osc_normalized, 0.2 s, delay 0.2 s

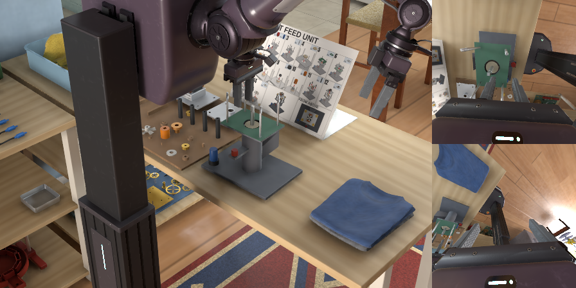R 271 -439 1208, -36 17 -91, -73 -67 16, 110. L 340 -14 1024, 0 0 -100, -100 -3 0, 36. Base. Camera -842 -1053 1914, 60 58 -55, 69 -72 -1

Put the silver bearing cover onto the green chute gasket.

[0.000, 0.000, 0.000, 0.000, 0.000, 0.000, -1.00, -0.026, 0.219, 0.083, -0.002, -0.001, -0.212, 0.16, 0.000, 0.000, 0.000]
